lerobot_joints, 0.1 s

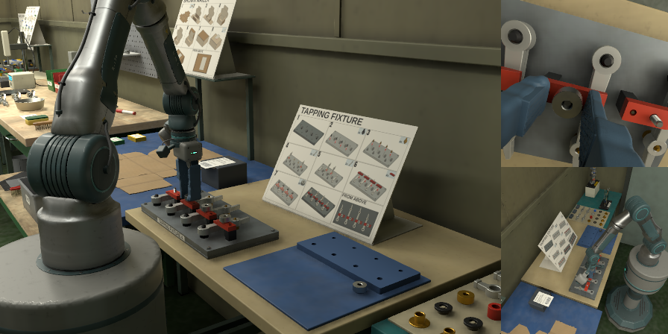R joints -33 29 118 -1 33 42, 426 254 69, 0 -1 -100, 15 99 -1, 35. Torso joints 225. Base. Camera -344 -984 560, 60 75 -28, 78 -63 -3
{"j1.pos": -32.9, "j2.pos": 29.0, "j3.pos": 118.1, "j4.pos": -0.6, "j5.pos": 33.0, "j6.pos": 41.8, "grip.pos": 39, "t1.pos": 225.5, "forward.pos": 0.0, "left.pos": 0.0, "turn_left.pos": 0.0}

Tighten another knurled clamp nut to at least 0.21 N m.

{"j1.pos": -33.1, "j2.pos": 28.3, "j3.pos": 119.4, "j4.pos": 0.2, "j5.pos": 32.3, "j6.pos": 10.9, "grip.pos": 39, "t1.pos": 225.5, "forward.pos": -0.2, "left.pos": 0.0, "turn_left.pos": 0.0}
